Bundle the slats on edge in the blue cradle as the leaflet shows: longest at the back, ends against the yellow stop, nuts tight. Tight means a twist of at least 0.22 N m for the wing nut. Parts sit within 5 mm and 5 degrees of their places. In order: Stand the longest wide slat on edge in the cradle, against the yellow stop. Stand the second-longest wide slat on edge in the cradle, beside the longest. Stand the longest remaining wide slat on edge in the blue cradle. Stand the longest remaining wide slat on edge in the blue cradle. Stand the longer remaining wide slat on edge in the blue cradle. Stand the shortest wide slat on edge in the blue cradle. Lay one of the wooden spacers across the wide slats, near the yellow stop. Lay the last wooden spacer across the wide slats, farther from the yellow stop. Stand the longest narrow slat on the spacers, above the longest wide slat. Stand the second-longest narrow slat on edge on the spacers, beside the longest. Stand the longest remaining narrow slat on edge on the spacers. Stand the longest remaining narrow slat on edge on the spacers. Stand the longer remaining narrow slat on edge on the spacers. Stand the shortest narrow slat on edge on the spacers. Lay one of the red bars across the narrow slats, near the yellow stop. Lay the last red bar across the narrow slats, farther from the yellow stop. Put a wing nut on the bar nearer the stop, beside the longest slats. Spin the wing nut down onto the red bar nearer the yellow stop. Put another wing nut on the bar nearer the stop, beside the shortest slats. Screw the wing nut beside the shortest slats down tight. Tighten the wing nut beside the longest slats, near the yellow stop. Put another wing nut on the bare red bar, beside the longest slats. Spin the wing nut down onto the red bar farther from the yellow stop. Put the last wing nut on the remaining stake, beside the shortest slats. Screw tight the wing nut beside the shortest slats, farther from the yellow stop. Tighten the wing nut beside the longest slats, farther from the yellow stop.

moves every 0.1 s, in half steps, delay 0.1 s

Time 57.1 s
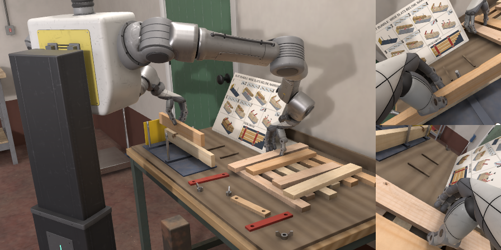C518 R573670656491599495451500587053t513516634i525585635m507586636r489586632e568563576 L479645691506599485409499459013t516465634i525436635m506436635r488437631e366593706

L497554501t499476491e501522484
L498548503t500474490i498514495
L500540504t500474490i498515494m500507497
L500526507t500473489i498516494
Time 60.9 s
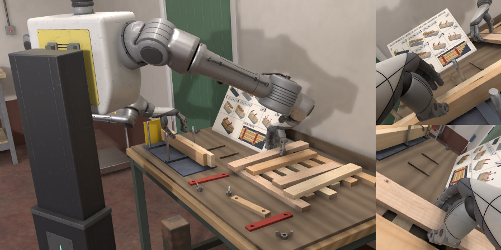C518 R573666656491599495453500588044t514520634i525580635m506581635r489580631e561584561 L479651693538593502415535462044t514480634i524420636m506420636r489420631e350610688

R473442498504542500500t503535490 L529414487489494514500t499504500e560452563
R469450497504554500500t503534490 L553432479482488524500e604454564
R463456498506562501500t503534490e490508437 L569450472479484534500
R461458499507564500500t503534490e473538441 L573458470477484537500
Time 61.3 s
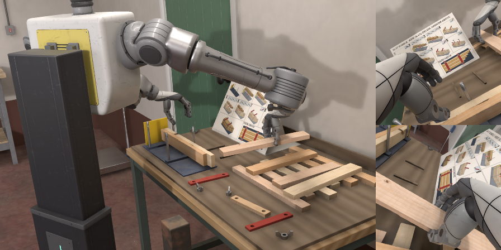C518 R568654656491600500483499598044t514520634i525580635m507581635r489580631e562580547 L486636690526596495414521453056t513485634i524414636m506413636r488413631e368602700

R457456501510564499500t503534490e457566448 L572460472476484539500
R452454501513564498500t503534490 L569460472476484539500
R443454500518562494500t503534490 L569460472477484537500
R434452499526558488500t502534490 L571460473475484536500
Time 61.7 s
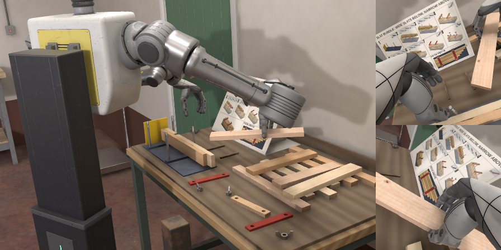C518 R560645656494599511528491596044t514520634i525580635m507581635r489580631e551596537 L500629683500598479419488443056t513485634i524414636m506413636r488413631e398592704

R423456499535550482500t502534490 L569462472475484536500
R414460498544540475500t502534490 L569462472478484536500
R409466498548530468500t502534490 L564466474480486532500e613438469
R407472499549520462500t502535490 L553470476483488527500e593430475
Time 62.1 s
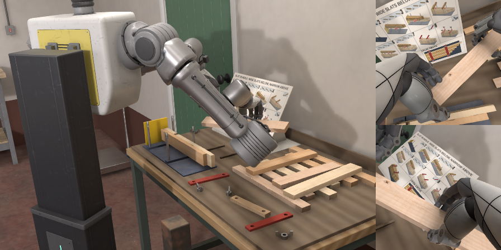C518 R545635657515592537554461575044t514520634i525580635m507580635r489580631e522622533 L515621677478589461433457439056t513485634i525414636m506413636r488413631e424580699

R408478500548512461500t502535490m500490498e314576481 L538476484488490519500e568440481
R413480500547508463500t502535490e312556484 L524484491493492512500e546462484
R426488501539506468500t502535490e330536493 L512492496496496507500
R444496503526504476500t502535490 L504494498
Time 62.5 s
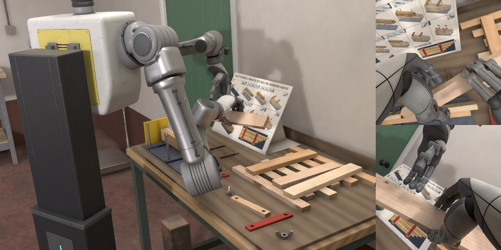C518 R529629658541567562545426551044t514520634i525580635m507580635r489580631e485635530 L522617673469582451444443440056t513485634i524414636m506413636r488413631e435571696

R466502502516500486500t502535490
R485504502t502535490e473502502
R496504500503500499500t502535490e491502504
R498500499t502535490e500502504
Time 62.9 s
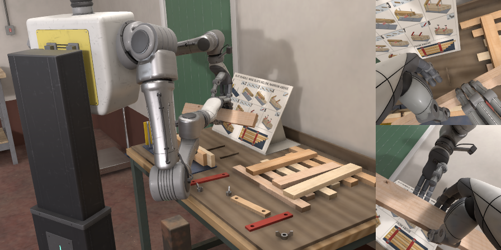C518 R523628659547557567538418543044t514520634i525580635m507580635r489580631e476635530 L523617673469581451445442440056t513485634i524414636m506413636r488413631e435571695

Rt502535490e503500502
Rt502535490
Rt502535490
Rt501535490i499482496
